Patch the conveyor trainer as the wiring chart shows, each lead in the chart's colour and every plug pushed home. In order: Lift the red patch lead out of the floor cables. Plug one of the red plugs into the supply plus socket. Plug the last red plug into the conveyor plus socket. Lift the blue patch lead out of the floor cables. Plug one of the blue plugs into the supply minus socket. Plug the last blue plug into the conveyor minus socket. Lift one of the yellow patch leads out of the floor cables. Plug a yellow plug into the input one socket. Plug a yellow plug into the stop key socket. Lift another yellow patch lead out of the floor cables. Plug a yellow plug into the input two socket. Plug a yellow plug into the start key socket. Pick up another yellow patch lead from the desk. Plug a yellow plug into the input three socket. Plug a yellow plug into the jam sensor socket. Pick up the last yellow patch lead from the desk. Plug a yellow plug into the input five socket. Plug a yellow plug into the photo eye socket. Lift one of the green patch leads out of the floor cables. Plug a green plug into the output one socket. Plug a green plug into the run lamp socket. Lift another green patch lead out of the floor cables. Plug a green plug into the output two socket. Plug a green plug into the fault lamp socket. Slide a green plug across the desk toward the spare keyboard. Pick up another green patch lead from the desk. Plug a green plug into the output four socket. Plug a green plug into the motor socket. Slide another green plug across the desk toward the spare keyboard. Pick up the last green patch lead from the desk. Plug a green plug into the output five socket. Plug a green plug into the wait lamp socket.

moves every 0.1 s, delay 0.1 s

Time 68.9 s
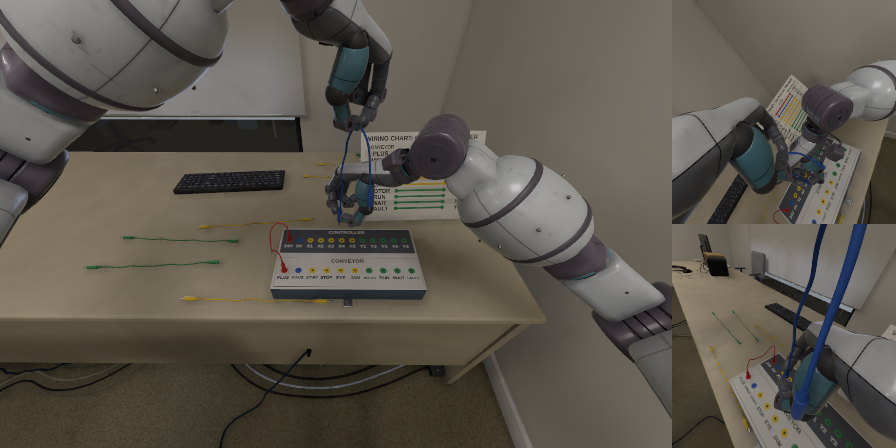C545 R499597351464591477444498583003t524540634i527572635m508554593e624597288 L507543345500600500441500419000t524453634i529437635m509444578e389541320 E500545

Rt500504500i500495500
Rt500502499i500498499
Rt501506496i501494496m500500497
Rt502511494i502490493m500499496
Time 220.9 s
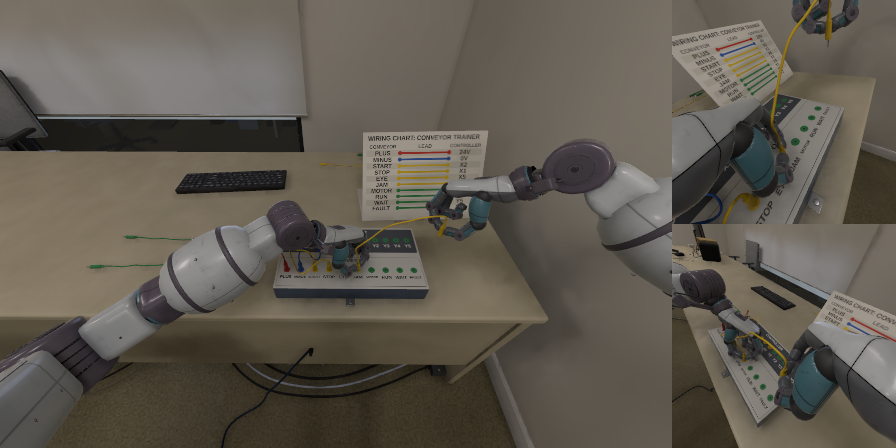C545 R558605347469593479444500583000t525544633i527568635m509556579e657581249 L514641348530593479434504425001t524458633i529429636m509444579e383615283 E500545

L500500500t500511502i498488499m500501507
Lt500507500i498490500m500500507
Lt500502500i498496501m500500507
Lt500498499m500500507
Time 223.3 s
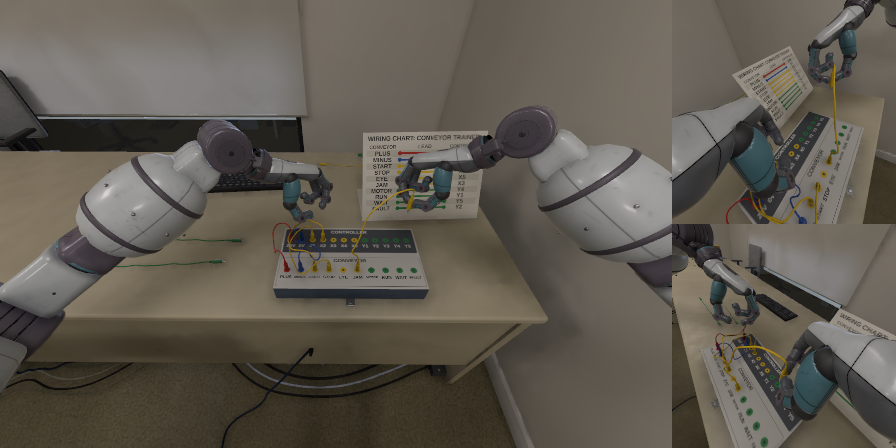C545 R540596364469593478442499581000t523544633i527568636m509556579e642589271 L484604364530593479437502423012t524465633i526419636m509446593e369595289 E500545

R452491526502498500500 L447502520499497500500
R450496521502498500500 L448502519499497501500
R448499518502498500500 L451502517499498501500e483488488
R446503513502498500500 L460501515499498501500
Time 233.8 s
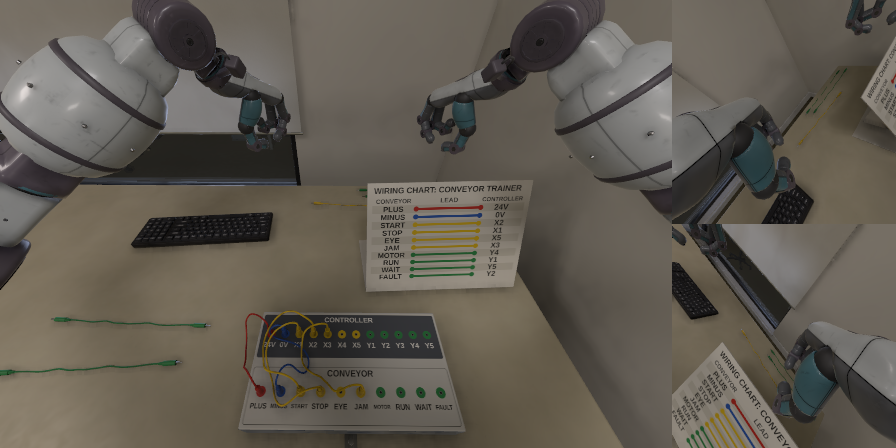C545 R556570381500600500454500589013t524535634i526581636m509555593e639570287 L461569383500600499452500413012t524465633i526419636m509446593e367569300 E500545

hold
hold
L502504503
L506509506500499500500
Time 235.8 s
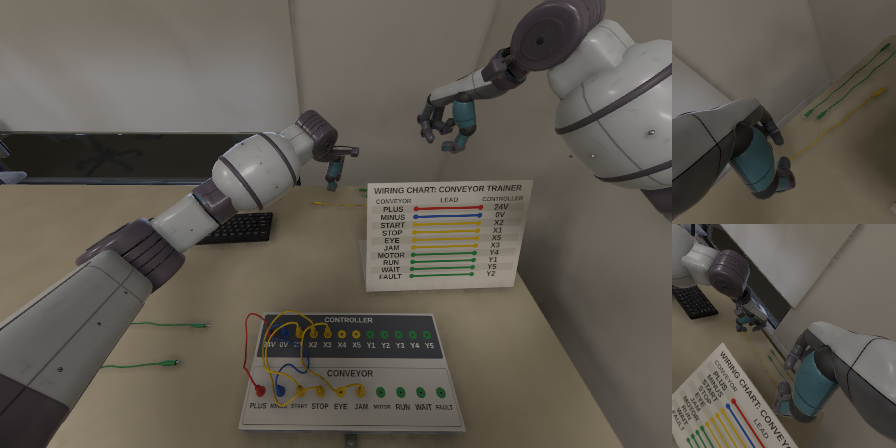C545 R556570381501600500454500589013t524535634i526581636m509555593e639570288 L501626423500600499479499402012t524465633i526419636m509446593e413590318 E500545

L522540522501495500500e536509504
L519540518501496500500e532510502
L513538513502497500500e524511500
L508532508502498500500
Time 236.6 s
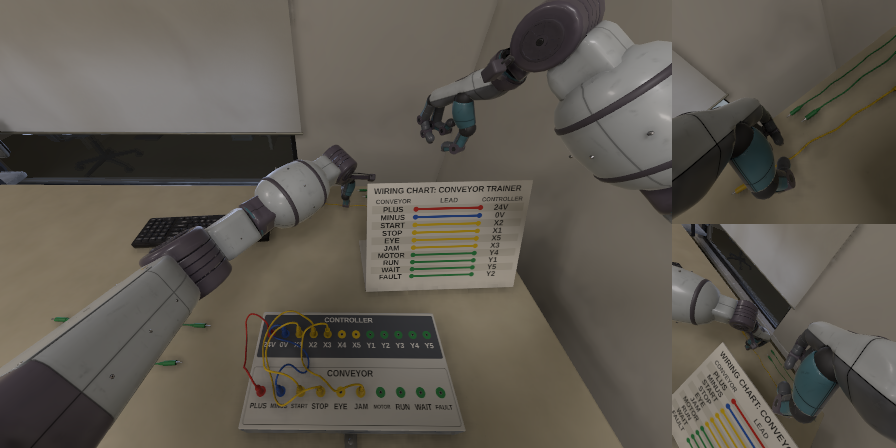C545 R556570381500600500454500589013t524535634i526581636m509555593e639570288 L510649432500600500486500401012t524465633i526419636m509446593e430596319 E500545

hold
L500501500
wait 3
L500501500
L500503500
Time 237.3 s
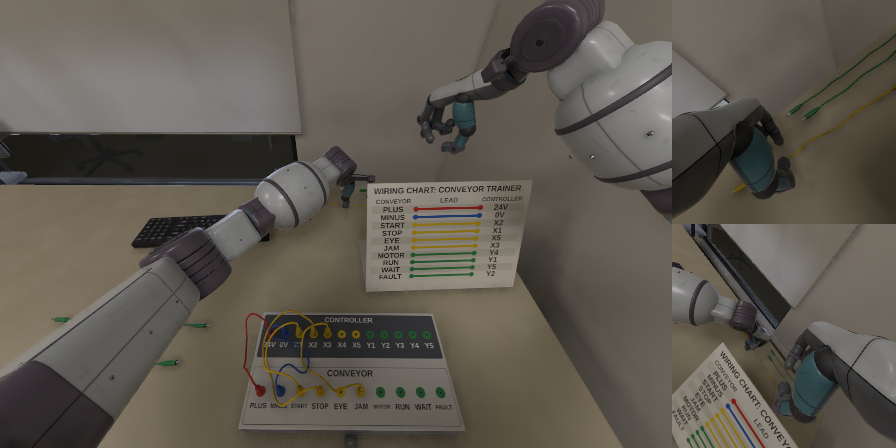C545 R556570381500600500454500589013t524535634i526581636m509555593e639570288 L510650432500600500486500401012t524465633i526419636m509446593e430596318 E500545

L500505500
L500506501
L500506501
L500506500
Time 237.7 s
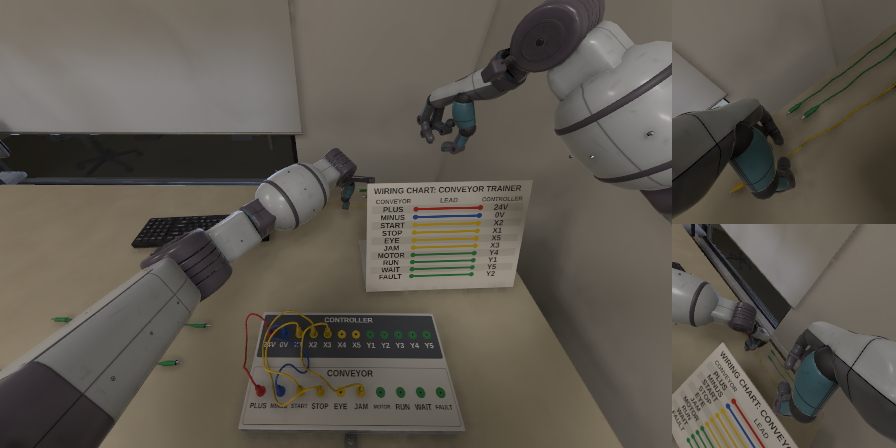C545 R556570381500600500454500589013t524535634i526581636m509555593e639570288 L510651432500600500486500401012t524465633i526419636m509446593e430597318 E500545

L500505500500499500500
L499505500
L500505500
L499506500
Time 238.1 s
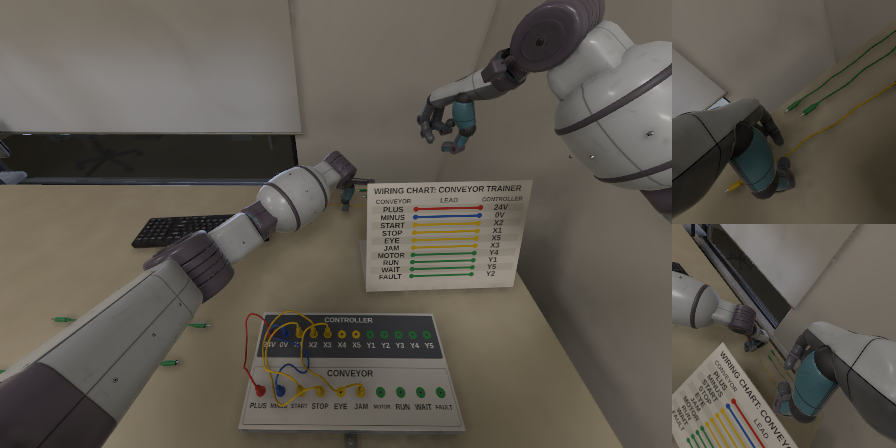C545 R556570381500600500454500589013t524535634i526581636m509555593e639570288 L510654432500600500487500401012t524465633i526419636m509446593e431598318 E500545

L500505500
L500505501
L500505500
L500505500
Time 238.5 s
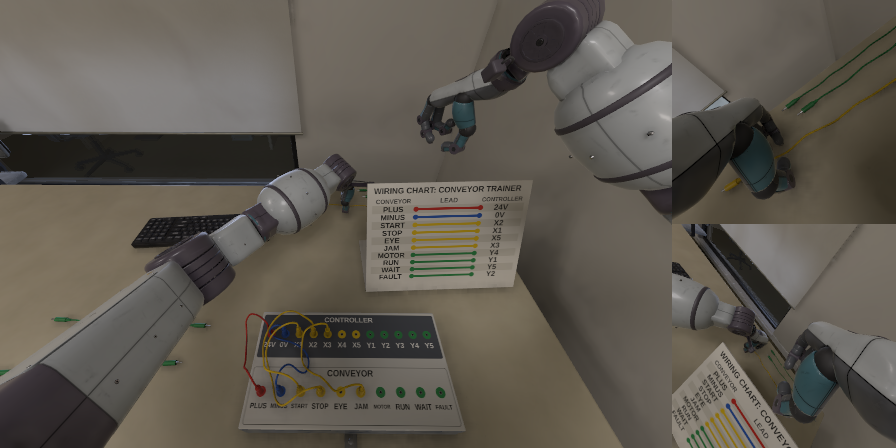C545 R556570381500600500454500589013t524535634i526581636m509555593e639570288 L510656432500600500487500401012t524465633i526419636m509446593e432598317 E500545

L500505500
L500500500
hold
hold
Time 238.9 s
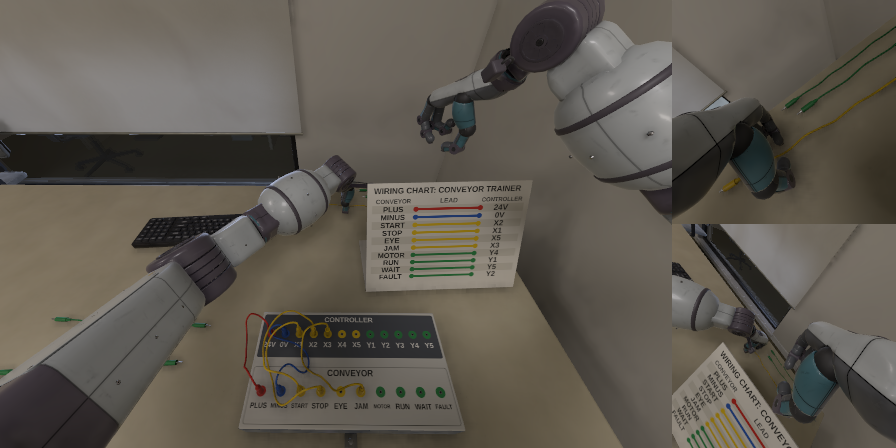C545 R556570381500600500454500589013t524535634i526581636m509555593e639570288 L510656432500600500487500401012t524465633i526419635m509446593e432599317 E500545

hold
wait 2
Lt500499500i500502500
Lt500496500i501505500
Li501505500
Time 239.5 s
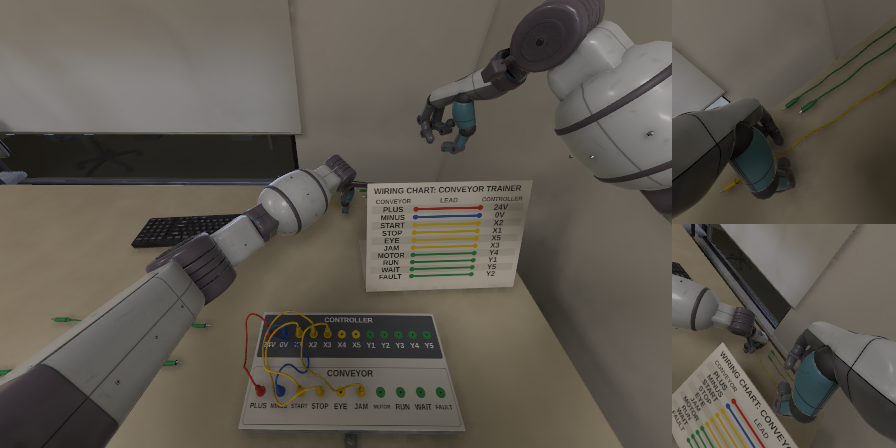C545 R556570381500600500454500589013t524535634i526581636m509555593e639570288 L510656432500600500487500401010t524463633i526421635m509446593e432599317 E500545

Li501505500
Lt500498500i500505500
Lt500498500i500505500
Lt500497500i500505500
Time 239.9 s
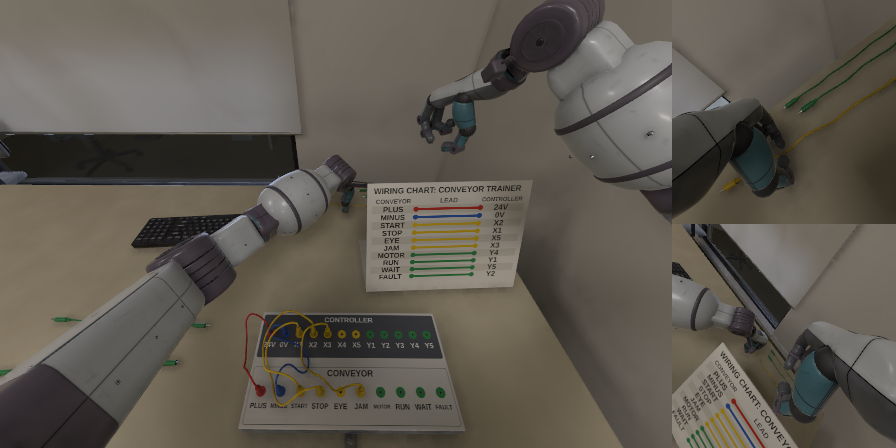C545 R556570381500600500454500589013t524535634i526581636m509555593e639570288 L510656432500600500487500401003t524460633i527428635m509446593e432599317 E500545

Lt500496500i501505500
Lt500496500i501505500
Lt500496500i501504500
Lt500496500
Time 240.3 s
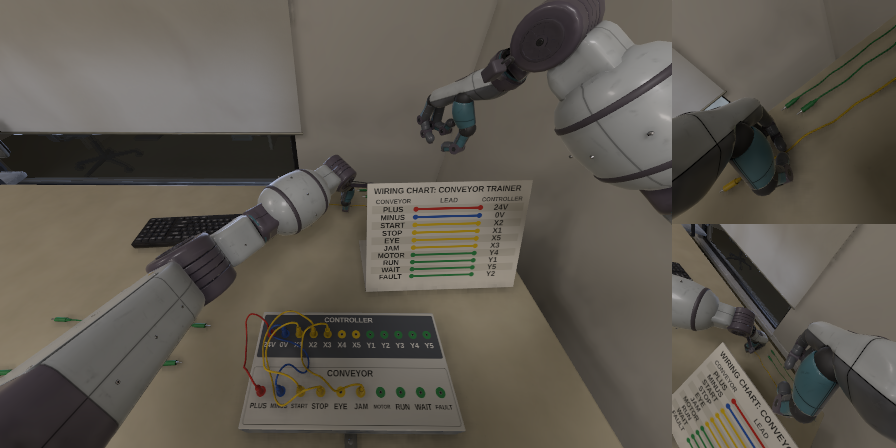C545 R556570381500600500454500589013t524535634i526581636m509555593e639570288 L510656432500600500487500401000t524455633i528434635m509446593e432599317 E500545

L500501500t500495500i500501500
Lt500495500i500503500
L500502499t500495500i500504499
Lt500495499
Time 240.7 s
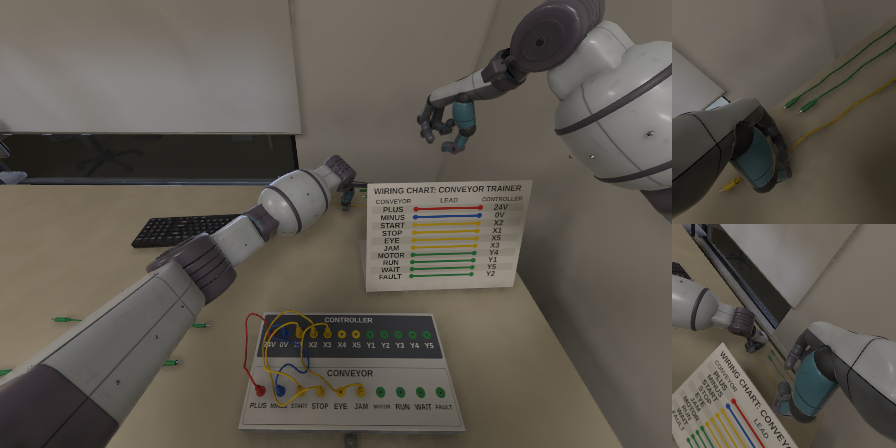C545 R556570381500600500454500589013t524535634i526581636m509555593e639570288 L510656432500600500487500401000t524452634i528435636m509446593e432599317 E500545

Lt500498498i500501499
Lt501496497i501504498m500500498
Lt501495497i501505497m500501496
L499502500
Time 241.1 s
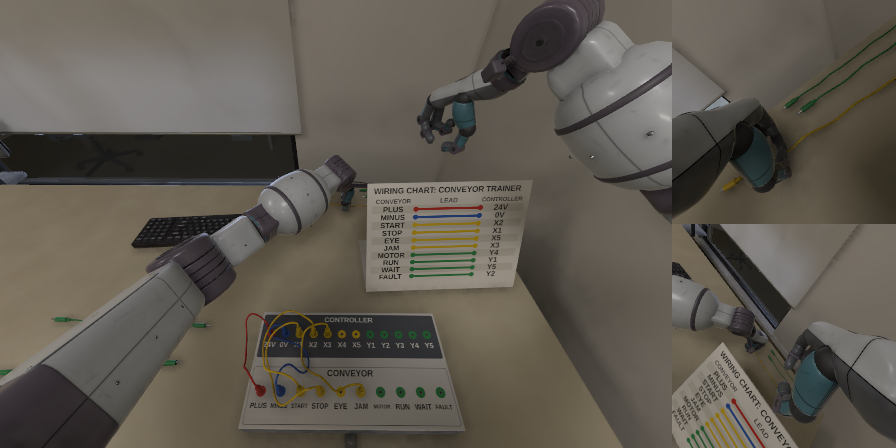C545 R556570381500600500454500589013t524535634i526581636m509555593e639570288 L510656432500600500487500401000t524451634i528435635m509446591e432599317 E500545

Lm500500496
Lm500500496
L500501500m500500496
L500499500m500500496
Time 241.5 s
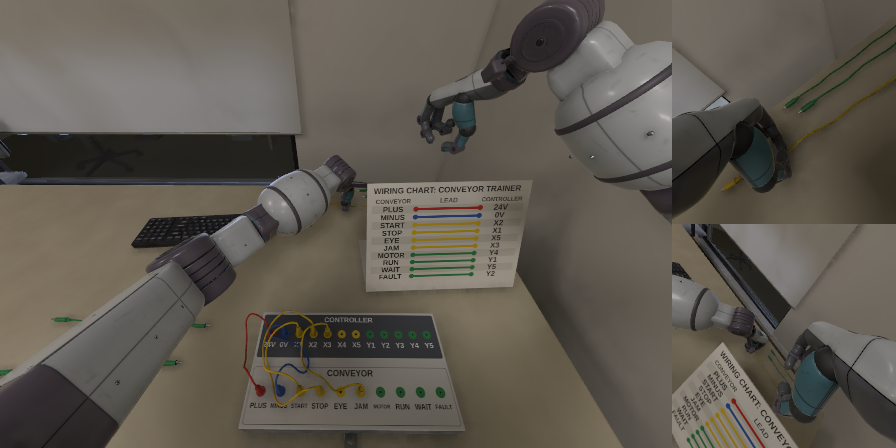C545 R556570381500600500454500589013t524535634i526581636m509555593e639570288 L510656432500600500487500401000t524451634i528435635m509446587e431599317 E500545

L500496500m500500496
L500491500500501500500m500500496
L500484500m500500496
L499479500500501500500m500499497
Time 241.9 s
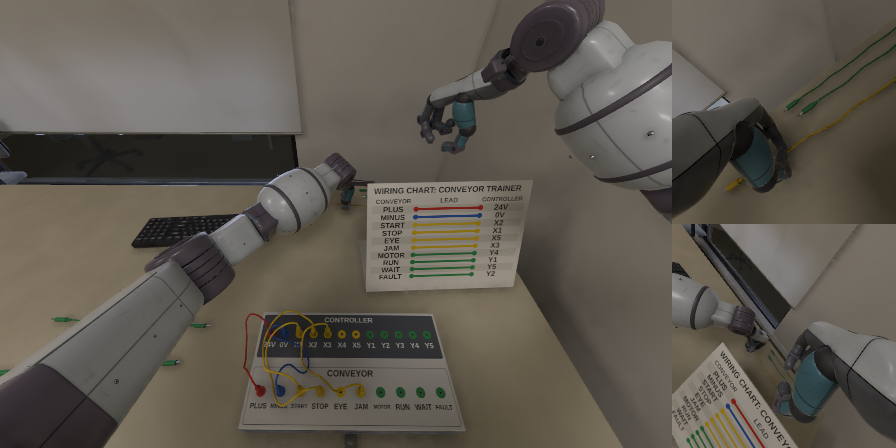C545 R556570381500600500454500589013t524535634i526581636m509555593e639570288 L510653432500600500486500401000t524451634i528435635m509446581e431598318 E500545

L500473500500502500500
L500468501500503500500m500498499
L501461501499503500500e493482508
L500456501499503500500
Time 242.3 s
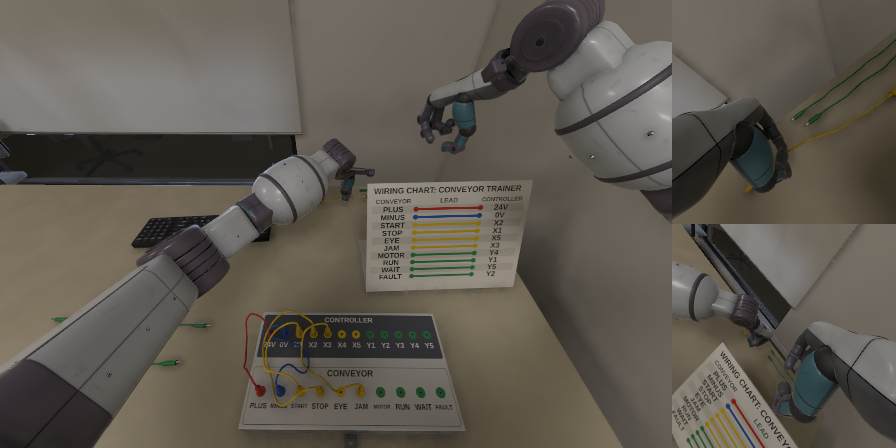C545 R556570381500600500454500589013t524535634i526581636m509555593e639570288 L510640432500600500483500402000t524451634i528435635m509444579e428593320 E500545

L500451501500504500500
L500449500500504500500
L500445500499505500500
L500445500499505500500e496472510
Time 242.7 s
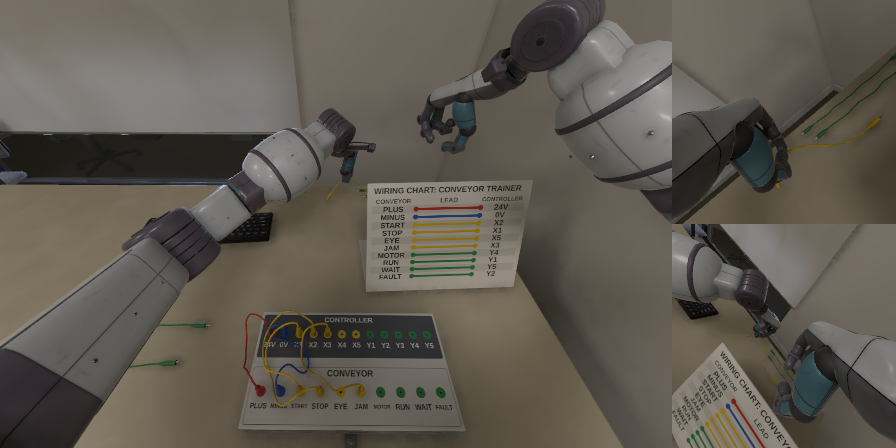C545 R556570381500600500454500589013t524535634i526581636m509555593e639570288 L510619432500600500477500403000t524451634i528435636m509444579e426585323 E500545

L500444500499505500500e496471510
L500445498500505500500e497473509
L499448495500505500500e496476507
L498450491499505500500e494477506
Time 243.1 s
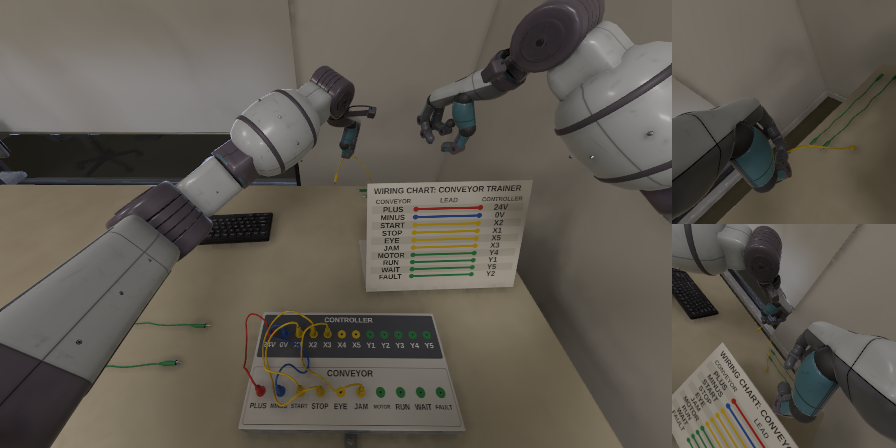C545 R556570381500600500454500589013t524535634i526581636m509555593e639570288 L510599431500600500471500404000t524451634i528435636m509444579e424576326 E500545

L497453486499505500500e491481504
L496456481499504500500e489484502
L496459476500505500500e486487500
L495461471500505500500e483489498
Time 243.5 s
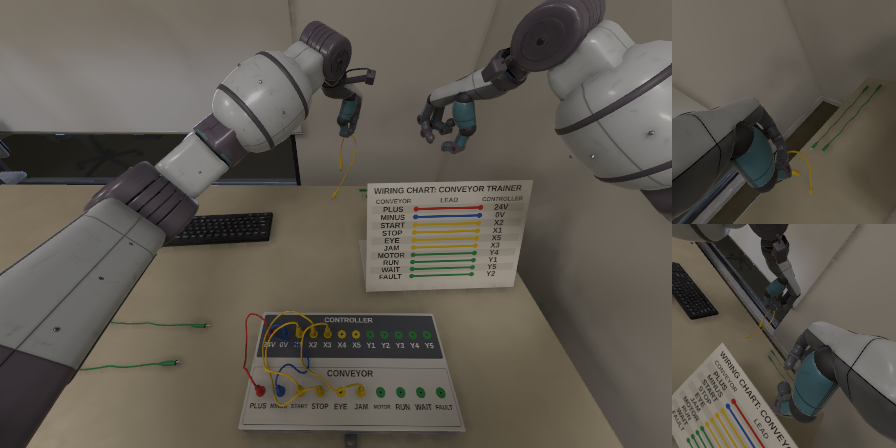C545 R556570381500600500454500589013t524535634i526581636m509555593e639570288 L508578423500600501463501407000t524451634i528435636m509444579e419567328 E500545

L493465465499505500500e481492497
L492468461499505500500e480493496
L492471457499505500500e479495495
L492471455499505500500e479495494
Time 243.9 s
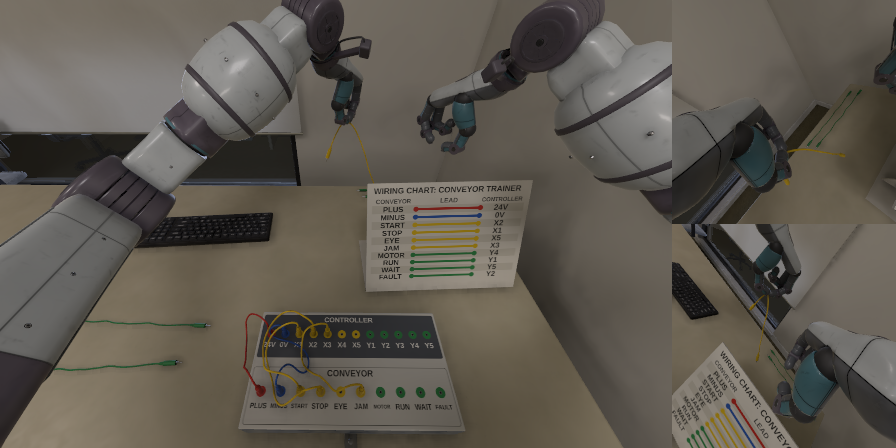C545 R556570381500600500454500589013t524535634i526581636m509555593e639570288 L505564407500600502457501410000t524451634i528435636m509444579e410564326 E500545

R498501499 L492472453498505500500e481494495
R496502498499500501500 L491472453498504500500
R489506494499499502500 L491473452498505500500
R482510491498499504500 L491473453498505500500
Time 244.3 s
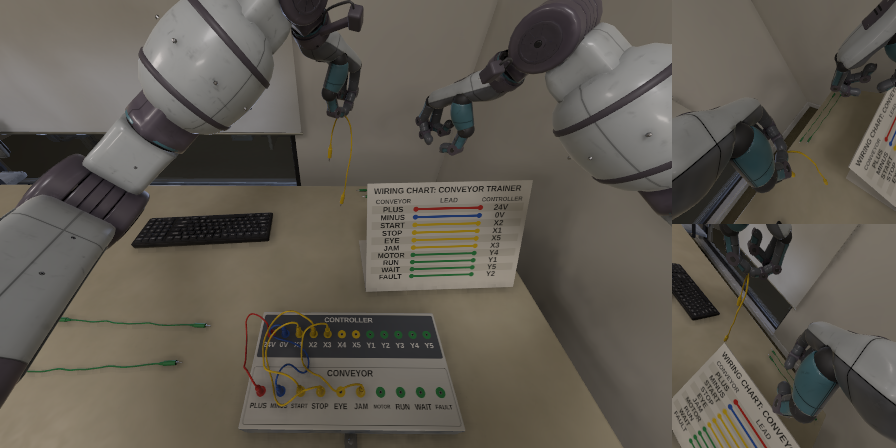C545 R554571380499600499454500589013t524535634i526581636m509555593e639571288 L501553387500600501451501413000t524451634i528435636m509444579e402562324 E500545

R473516486497498505500 L491473454498505500500
R467519483496497507500 L492474456499504500500
R462522480495497508500 L493477460499504500500e485484496
R459523479495497509500 L493479464498504500500e478474494
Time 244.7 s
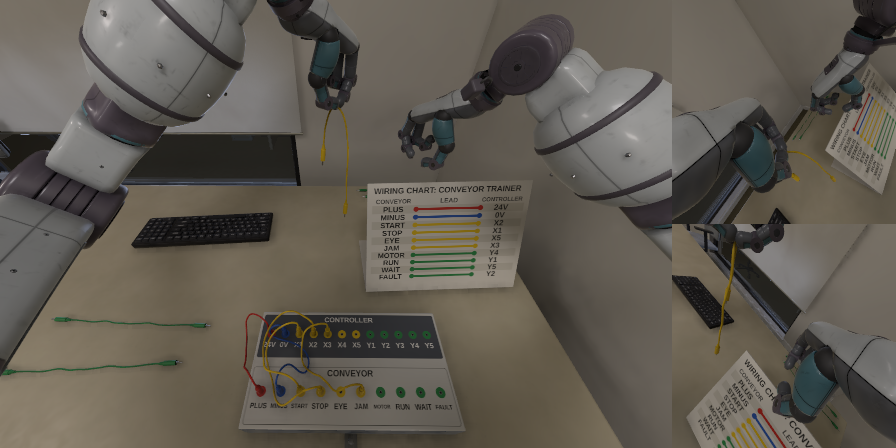C545 R542577374491599495451500587013t524535634i526581636m509555593e637575288 L498543371500600502446501416000t524451634i528435636m509444579e398560322 E500545

R457525477494497509500 L494481469498503500500e482476495
R458525477494497509500 L495484474499503500500e490485497
R459524479495497509500 L497489479e489485496
R461523480495497509500 L497491485499502500500e485480494
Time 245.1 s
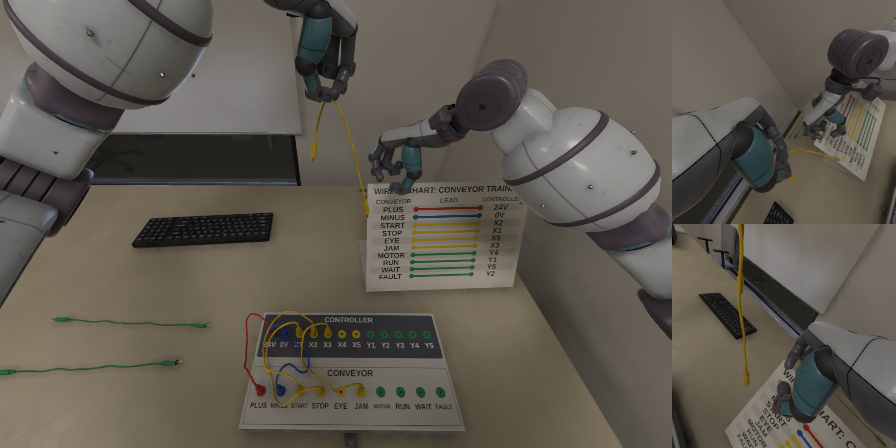C545 R522588363478596486447501585013t524535634i526581636m509555593e631587288 L495536358500600501442501419000t524451634i528435636m509444579e389550320 E500545

R466520483495497508500 L498493490e490484496
R473516486496498506500 L498496494
R482511491498499504500 L500499497
R490507494499499503500
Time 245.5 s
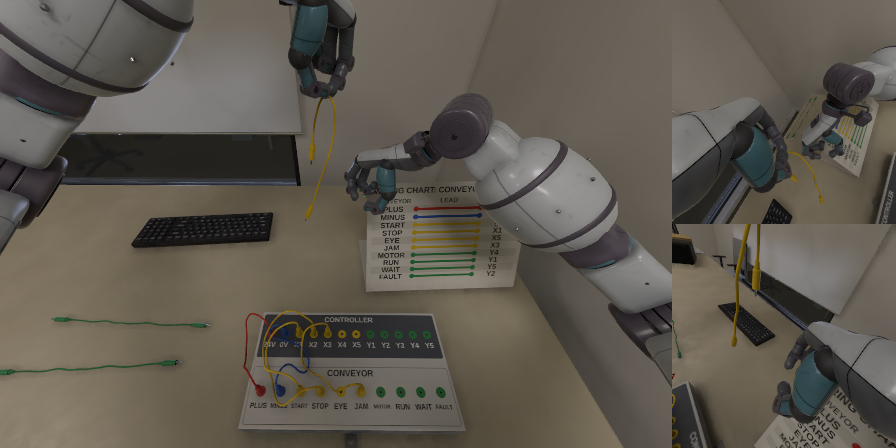C545 R511594357471593480444501583013t524535634i526581636m509555593e627593288 L494534354500600501441500419000t524451634i528435636m509444579e387546319 E500545

R496503497 L501500500499500500500
hold
hold
hold
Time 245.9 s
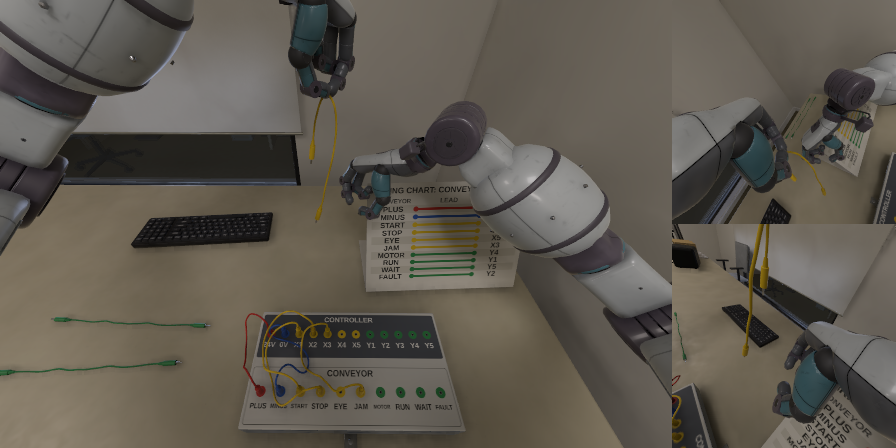C545 R509595356469593479444500583013t524535634i526581636m509555593e626595287 L495534354500600500441499419000t524451634i528435636m509444579e387546319 E500545

hold
hold
hold
B499500500
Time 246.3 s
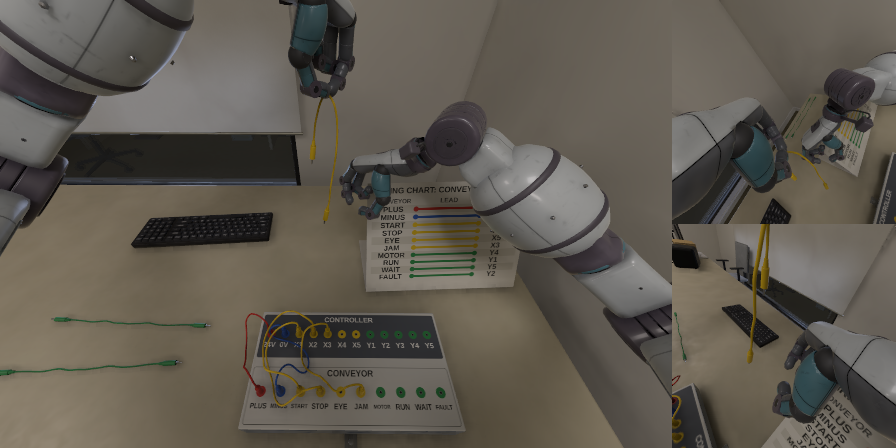C545 R509595356469593479444500583013t524535634i526581636m509555593e626595287 L495534354500600500441499419000t524451634i528435636m509444579e387546319 E500545

B492500500
B480500500
B467501500
B455501500
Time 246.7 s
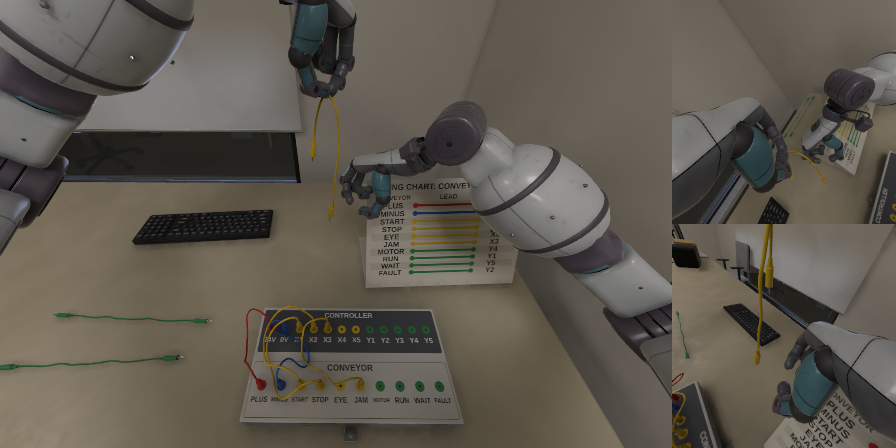C545 R509596356469593478444501583013t524535634i526581636m509555593e626595286 L495534354500600499441499419000t524451634i528435636m509444579e387546317 E500545

B446501500
L500498496501500500500 B439501501
B434501501
L500500500 B432501501
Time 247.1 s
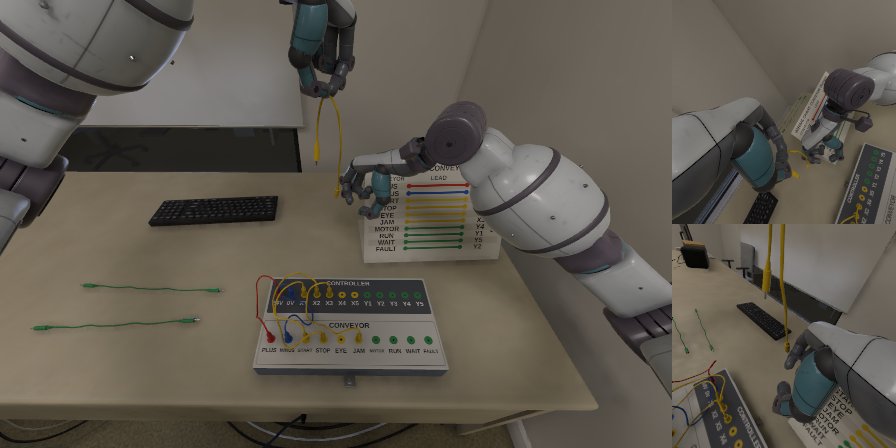C545 R509595356469593479444500583013t524535634i526581636m509555593e626595291 L495534354500600500441500419000t524451634i528435636m509444579e387546322 E500545

B433502500
B437502500
B443501500
B451500500
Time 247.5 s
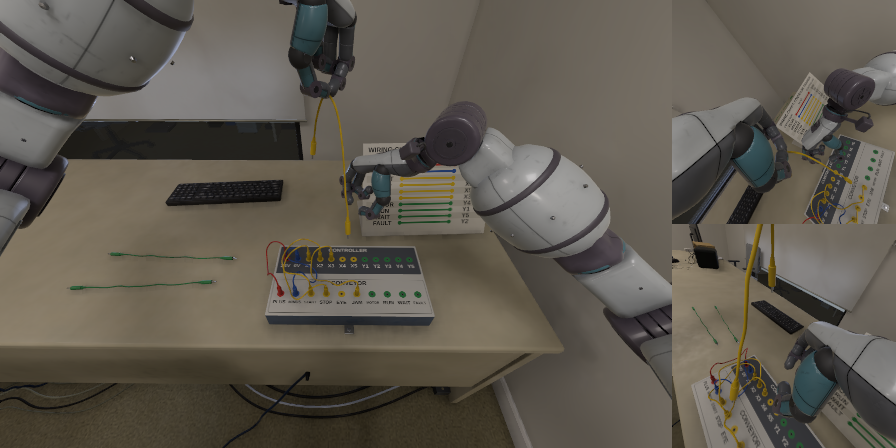C545 R509595356469593479444500583013t524535634i526581636m509555593e626595291 L495533354500600500441500419000t524451634i528435636m509444579e387546323 E500545

B460501500
B472501500
B485500500
hold
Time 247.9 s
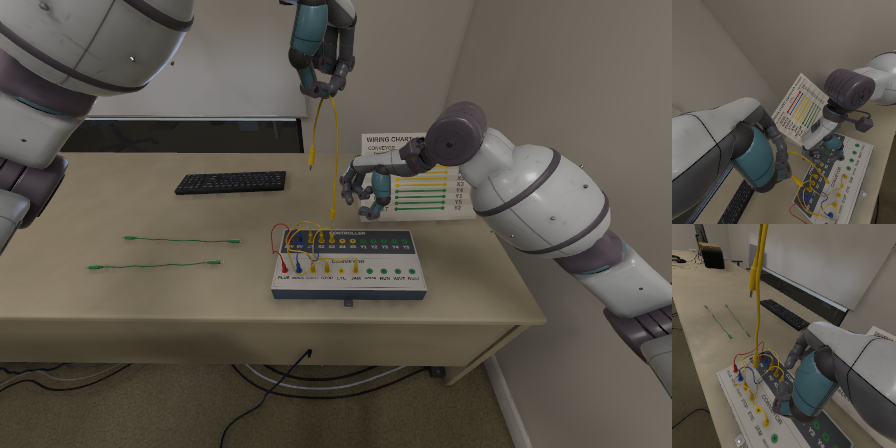C545 R509595357469593480444500583013t524535634i526581636m509555593e626595289 L495533354500600500441500419000t524451634i528435636m509444579e387546321 E500545

hold
hold
hold
hold
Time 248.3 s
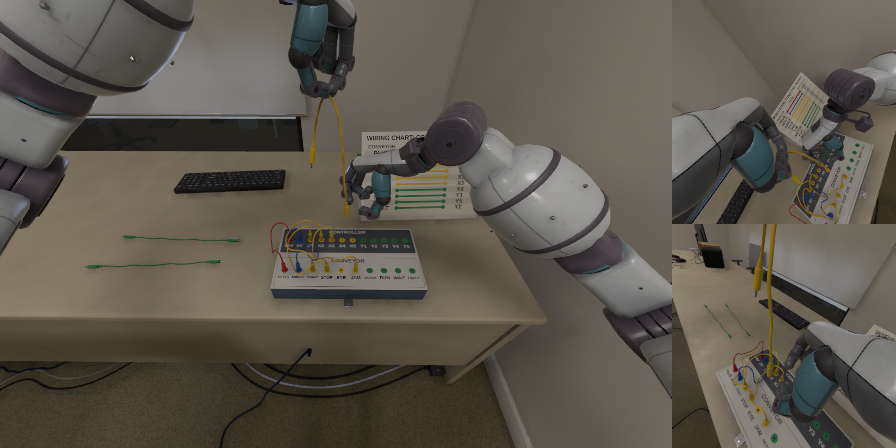C545 R509595356469593479444500583013t524535634i526581636m509555593e626595287 L495534354499600500441499419000t524451634i528435636m509444579e387546318 E500545

hold
hold
hold
R500501501
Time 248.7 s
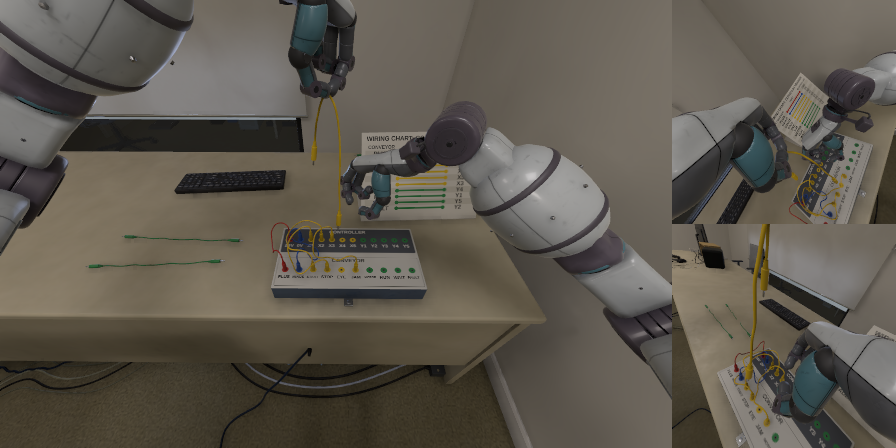C545 R509595356469593479444500583013t524535634i526581636m509555593e626595287 L495534354500600500441500419000t524451634i528435636m509444579e387546319 E500545

hold
hold
hold
hold
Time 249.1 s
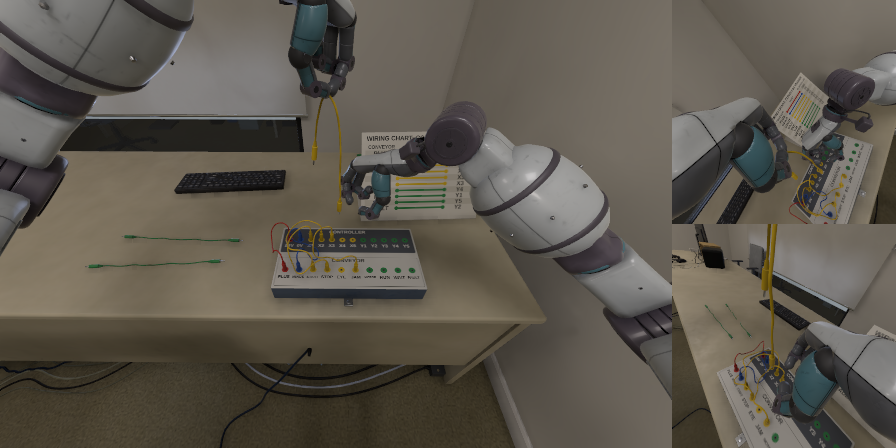C545 R509595356469593479444500583013t524535634i526581636m509555593e626595287 L495534354500600500441500419000t524451634i528435636m509444579e387546319 E500545

hold
hold
hold
hold
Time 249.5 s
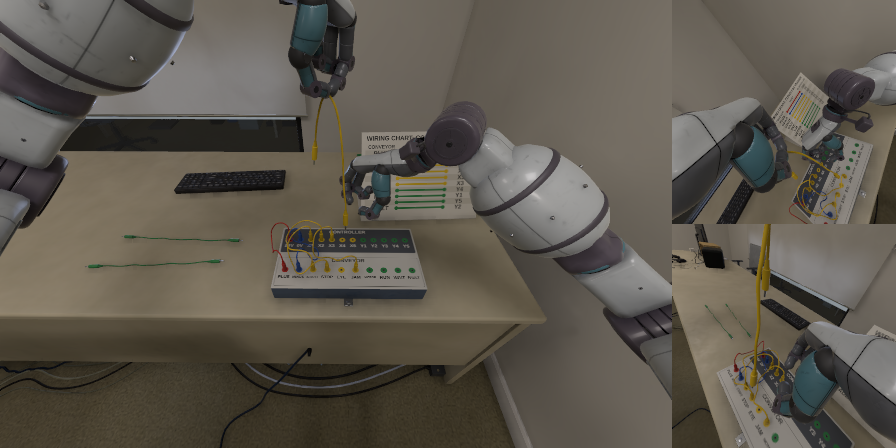C545 R509595356469593479444500583013t524535634i526581636m509555593e626595287 L495534354500600500441500419000t524451634i528435636m509444579e387546319 E500545

hold
hold
hold
hold
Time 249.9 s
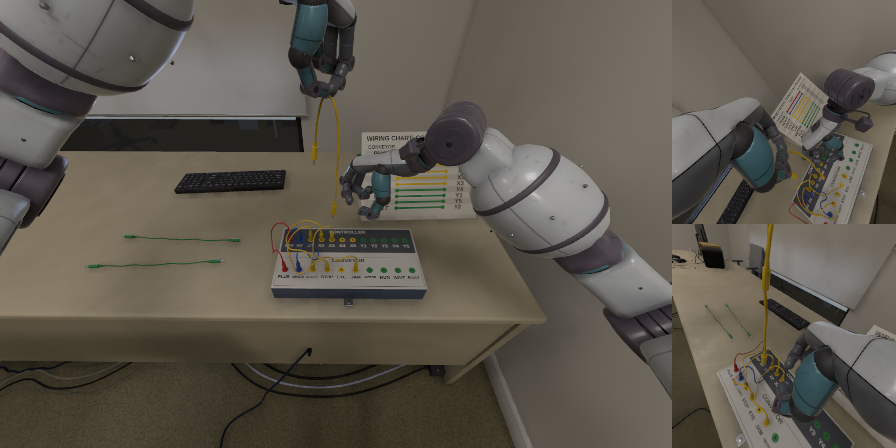C545 R509595356469593479444500583013t524535634i526581636m509555593e626595287 L495534354500600500441500419000t524451634i528435636m509444579e387546319 E500545

hold
hold
hold
hold
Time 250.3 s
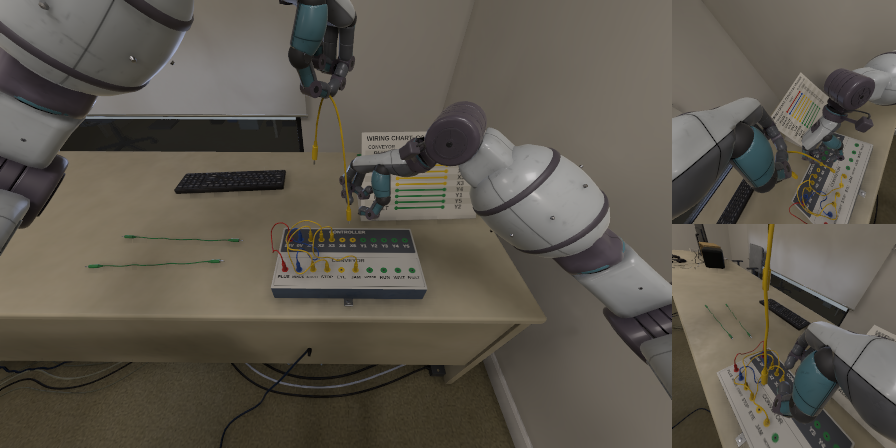C545 R509595356469593479444500583013t524535634i526581636m509555593e626595287 L495534354500600500441500419000t524451634i528435636m509444579e387546319 E500545

hold
hold
hold
hold
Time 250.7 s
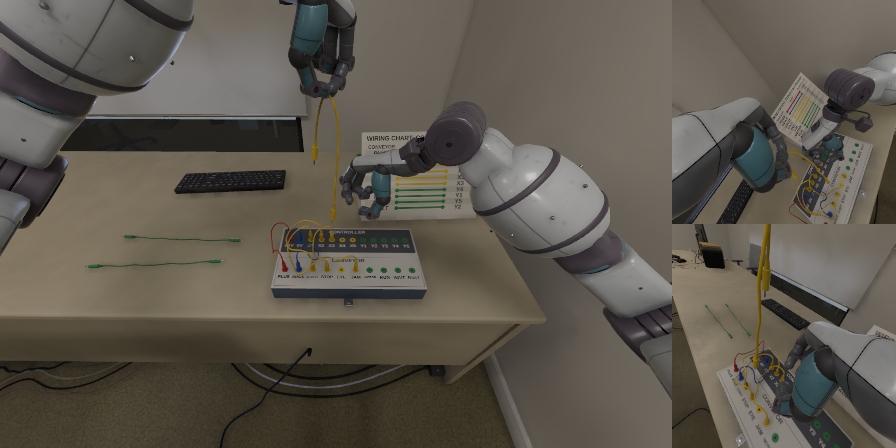C545 R509595356469593479444500583013t524535634i526581636m509555593e626595287 L495534354500600500441500419000t524451634i528435636m509444579e387546319 E500545

hold
hold
hold
hold
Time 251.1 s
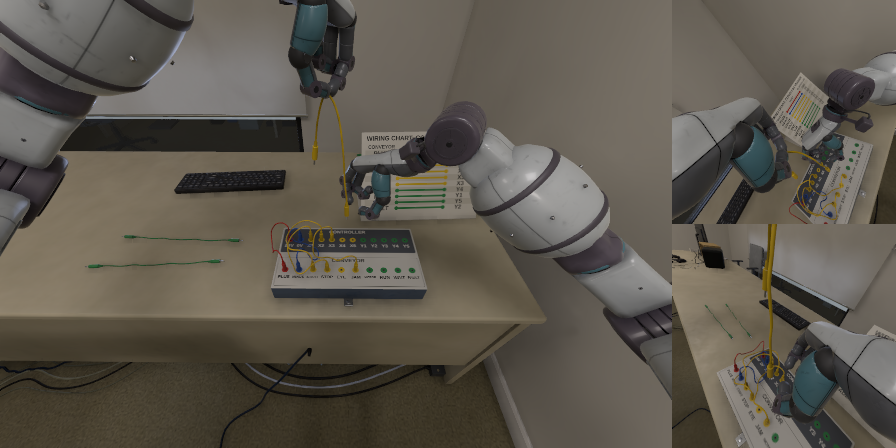C545 R509595356469593479444500583013t524535634i526581636m509555593e626595287 L495534354500600500441500419000t524451634i528435636m509444579e387546319 E500545

hold
hold
hold
hold
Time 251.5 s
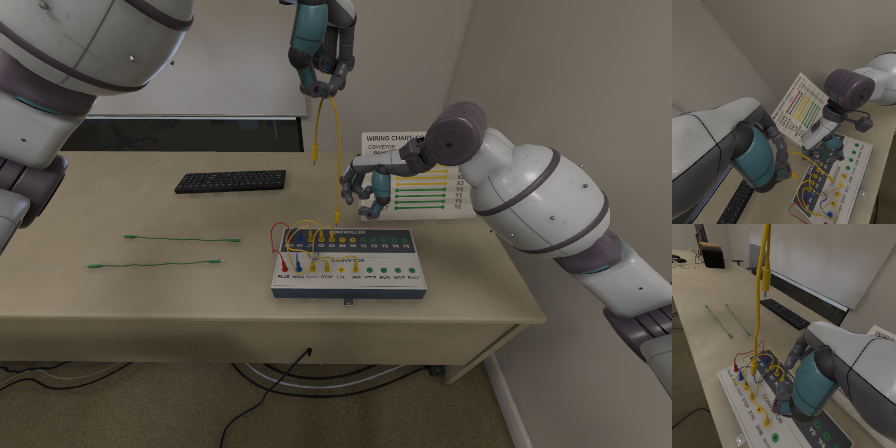C545 R509595356469593479444500583013t524535634i526581636m509555593e626595287 L495534354500600500441500419000t524451634i528435636m509444579e387546319 E500545

hold
hold
hold
hold
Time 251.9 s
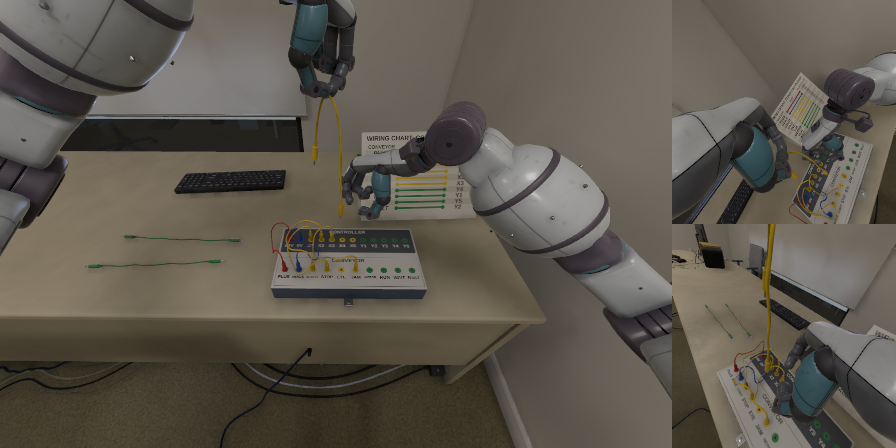C545 R509595356469593479444500583013t524535634i526581636m509555593e626595287 L495534354500600500441500419000t524451634i528435636m509444579e387546319 E500545

hold
hold
hold
hold
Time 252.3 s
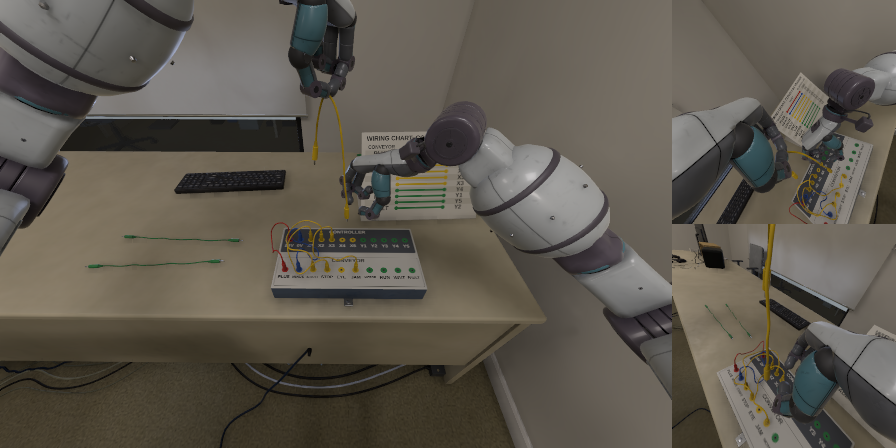C545 R509595356469593479444500583013t524535634i526581636m509555593e626595287 L495534354500600500441500419000t524451634i528435636m509444579e387546319 E500545

hold
hold
hold
hold
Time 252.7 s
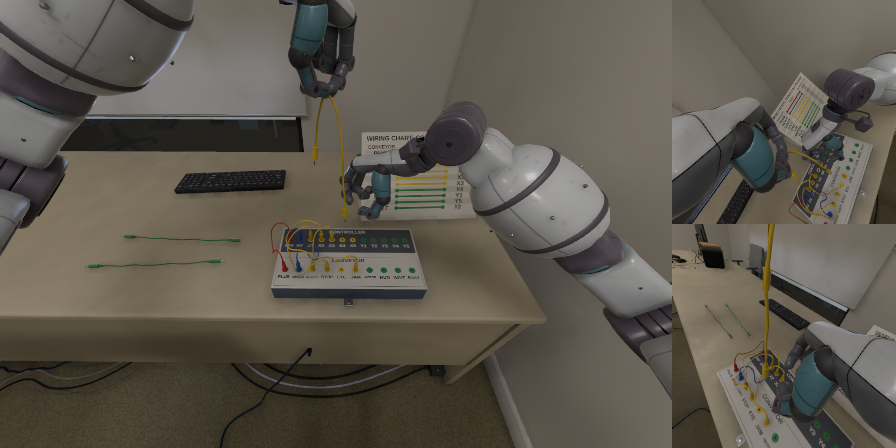C545 R509595356469593479444500583013t524535634i526581636m509555593e626595287 L495534354500600500441500419000t524451634i528435636m509444579e387546319 E500545

hold
hold
hold
hold
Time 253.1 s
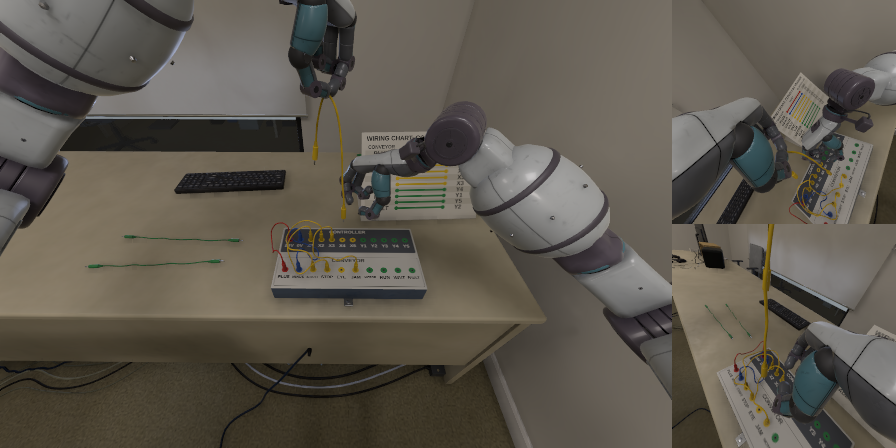C545 R509595356469593479444500583013t524535634i526581636m509555593e626595287 L495534354500600500441500419000t524451634i528435636m509444579e387546319 E500545

hold
hold
hold
R498500499
R496499497
